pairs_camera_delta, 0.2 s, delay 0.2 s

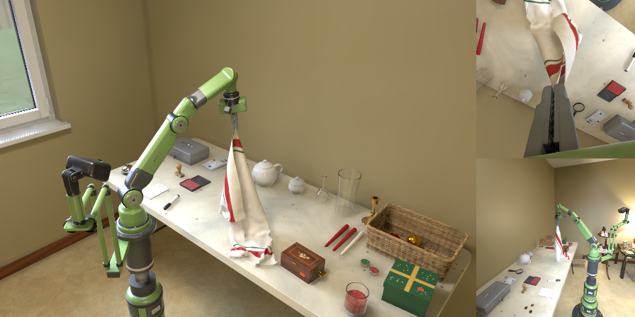R -10 -118 1653, 11 86 50, -99 11 2, 2. Camera 1153, 0 -89 -45

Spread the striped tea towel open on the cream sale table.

position x=+6 y=-12 z=-24 rotation rx=+0.2 ry=+0.9 rz=-5.5 grip=+1
